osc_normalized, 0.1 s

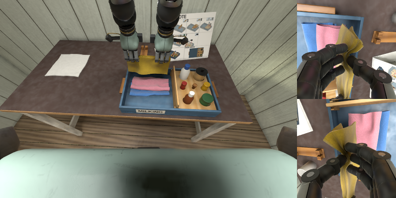R 589 -65 1020, 26 -1 -97, -96 5 -26, 5, tips 0 -9 143, 23 7 145, 0 13 147, -23 6 145. L 594 76 1024, 26 -1 -97, 96 -5 26, 4, tips 0 9 143, 23 -7 145, 0 -13 147, -23 -9 145. Base. Head 0 58. Camera 124 0 1368, 53 0 -85, 0 -100 0

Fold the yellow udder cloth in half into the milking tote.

[0.007, -0.001, -0.009, 0.000, 0.000, 0.000, 1.00, 0.000, 0.000, 0.000, 0.000, 0.000, 0.000, 0.000, 0.000, 0.000, 0.000, 0.000, 0.000, 0.007, -0.006, -0.012, 0.000, 0.000, 0.000, 1.00, 0.000, 0.000, 0.000, 0.000, 0.000, 0.000, 0.000, 0.000, 0.000, 0.000, 0.000, 0.000, 0.000, 0.000, 0.000, 0.000, 0.000]
